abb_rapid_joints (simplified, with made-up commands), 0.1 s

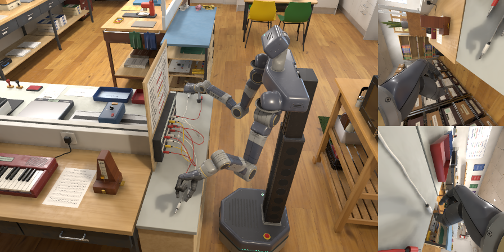R joints 21 22 12 79 -15 -41 -42, 542 -538 48, 7 -71 -70, 99 -1 11, 13, tips 15 27 124, 15 67 125, 6 43 74, -10 40 66, -22 39 59. L joints 53 29 -1 103 25 -81 -80, 446 562 189, 26 66 -71, -93 36 0, 13, tips 15 -27 125, 16 -67 125, 6 -44 74, -10 -40 66, -21 -39 60. Torso joints 664. Base. Camera 316 1390 1222, 9 -79 -61, -99 -11 -1
T_ROB_R: MoveAbsJ [21.5,21.7,11.9,79.1,-14.7,-40.5,-42.0], v10, fine, tool0;
T_ROB_R: g_MoveTo 12.9;
T_ROB_R: Set_thumb [15.3,27.1,124.3];
T_ROB_R: Set_index [15.2,67.0,125.1];
T_ROB_R: Set_middle [6.4,43.1,74.1];
T_ROB_R: Set_ring [-9.6,40.3,65.8];
T_ROB_R: Set_little [-21.7,39.2,59.1];
T_ROB_L: MoveAbsJ [53.2,29.2,-1.4,102.7,25.2,-80.8,-80.3], v10, fine, tool0;
T_ROB_L: g_MoveTo 12.9;
T_ROB_L: Set_thumb [15.3,-27.3,124.6];
T_ROB_L: Set_index [15.5,-66.5,125.2];
T_ROB_L: Set_middle [6.5,-43.8,74.4];
T_ROB_L: Set_ring [-9.6,-40.1,66.0];
T_ROB_L: Set_little [-21.1,-39.0,59.7];
Set_torso [663.7];
Set_base [0.0,0.0,0.0];

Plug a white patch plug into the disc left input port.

T_ROB_R: MoveAbsJ [21.3,21.7,12.0,78.6,-15.3,-39.8,-41.2], v30, fine, tool0;
T_ROB_R: Set_thumb [15.3,26.9,124.4];
T_ROB_R: Set_index [15.2,66.6,125.0];
T_ROB_R: Set_middle [6.4,43.1,74.0];
T_ROB_R: Set_ring [-9.6,40.3,65.6];
T_ROB_R: Set_little [-21.5,39.2,59.2];
T_ROB_L: g_MoveTo 13.0;
T_ROB_L: Set_index [15.2,-67.0,125.2];
T_ROB_L: Set_middle [6.1,-43.9,74.1];
T_ROB_L: Set_ring [-9.6,-40.2,66.1];
T_ROB_L: Set_little [-20.9,-38.9,59.7];
Set_base [-0.1,0.0,0.0];
